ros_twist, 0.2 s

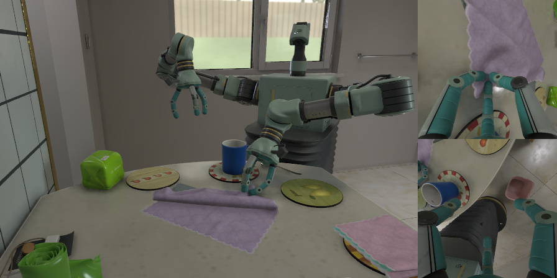R 409 -261 170, 10 23 -97, -63 -74 -24, 105, tips 0 -61 147, 53 30 146, -52 30 147. L 575 40 17, 60 -14 -79, 77 -17 62, 9, tips 0 12 147, 12 -5 146, -11 -5 146. Camera 1248 339 393, -81 -51 -30, -53 85 -1

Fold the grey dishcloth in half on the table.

right_twist: {linear: {x: 0.000, y: 0.000, z: 0.000}, angular: {x: 0.00, y: 0.00, z: 0.00}}
right_gripper: {position: 0.105}
right_thumb: {thumb_x: 0.000, thumb_y: 0.000, thumb_z: 0.000}
right_index: {index_x: 0.000, index_y: 0.000, index_z: 0.000}
right_middle: {middle_x: 0.000, middle_y: 0.000, middle_z: 0.000}
left_twist: {linear: {x: -0.004, y: 0.001, z: -0.005}, angular: {x: 0.00, y: 0.00, z: 0.00}}
left_gripper: {position: 0.006}
left_thumb: {thumb_x: 0.000, thumb_y: 0.006, thumb_z: -0.005}
left_index: {index_x: 0.003, index_y: -0.002, index_z: -0.002}
left_middle: {middle_x: 0.000, middle_y: -0.002, middle_z: -0.006}
